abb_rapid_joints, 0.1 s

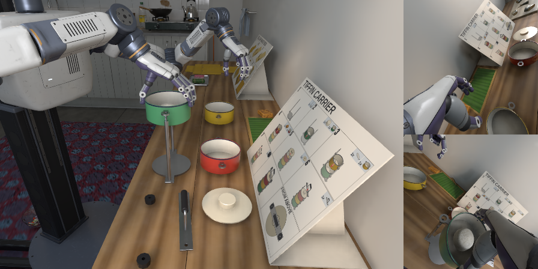R joints 99 30 -85 114 -112 76 -118, 507 -2 214, 1 -1 -100, 90 44 1, 96, tips 14 -18 119, 21 118 116, 4 115 120, -13 112 119, -28 109 99. L joints 47 51 -13 98 62 -94 1, 580 381 203, 0 0 -100, -96 29 0, 58, tips 15 -10 125, 24 -83 125, 7 -83 125, -10 -40 66, -22 -39 59. Torso joints 630. Base. Camera 867 -586 473, -35 81 -47, 91 41 1
T_ROB_R: MoveAbsJ [98.7,29.8,-85.5,114.3,-112.1,76.3,-118.4], vmax, fine, tool0;
T_ROB_R: g_MoveTo 96.0;
T_ROB_R: Set_thumb [14.2,-18.0,119.1];
T_ROB_R: Set_index [20.8,117.7,116.1];
T_ROB_R: Set_middle [4.0,115.3,120.5];
T_ROB_R: Set_ring [-12.9,111.6,119.1];
T_ROB_R: Set_little [-28.5,109.2,98.8];
T_ROB_L: MoveAbsJ [47.2,51.3,-12.8,97.6,62.4,-93.5,0.9], vmax, fine, tool0;
T_ROB_L: g_MoveTo 57.9;
T_ROB_L: Set_thumb [14.8,-10.0,124.7];
T_ROB_L: Set_index [24.0,-82.9,124.8];
T_ROB_L: Set_middle [6.5,-82.8,125.1];
T_ROB_L: Set_ring [-10.2,-39.9,65.9];
T_ROB_L: Set_little [-21.8,-39.4,59.2];
Set_torso [629.7];
Set_base [0.0,0.0,0.0];

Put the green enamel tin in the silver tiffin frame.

T_ROB_R: MoveAbsJ [98.2,29.8,-85.9,114.5,-112.9,76.0,-118.2], vmax, fine, tool0;
T_ROB_R: Set_thumb [14.1,-7.2,122.3];
T_ROB_R: Set_index [19.7,112.8,118.2];
T_ROB_R: Set_middle [5.0,109.4,122.0];
T_ROB_R: Set_ring [-12.8,110.7,119.4];
T_ROB_L: g_MoveTo 57.4;
T_ROB_L: Set_thumb [15.0,-9.4,124.8];
T_ROB_L: Set_index [24.0,-82.3,124.8];
T_ROB_L: Set_middle [6.5,-83.0,125.1];
T_ROB_L: Set_ring [-10.2,-39.8,65.9];
T_ROB_L: Set_little [-21.4,-39.4,58.5];
